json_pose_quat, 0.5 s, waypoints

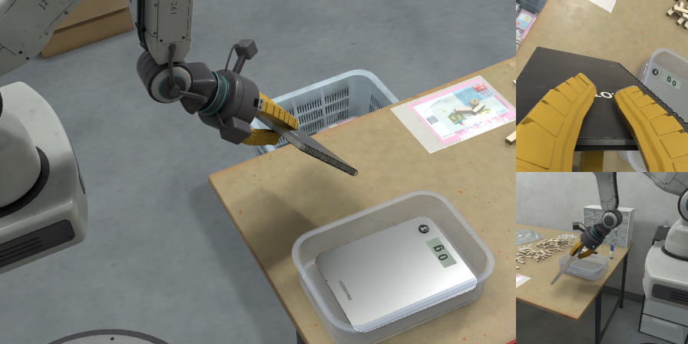R 495 -9 211, 70 -2 -72, 47 -75 47, 20. Camera 132 -848 1054, 24 65 -72, 90 -42 -8
{"arm": {"position": [0.495, -0.009, 0.211], "rotation": [0.140, 0.868, 0.325, 0.349], "gripper": 0.020}}

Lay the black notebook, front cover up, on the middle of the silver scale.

{"arm": {"position": [0.532, -0.117, 0.232], "rotation": [0.187, 0.892, 0.239, 0.335], "gripper": 0.012}}
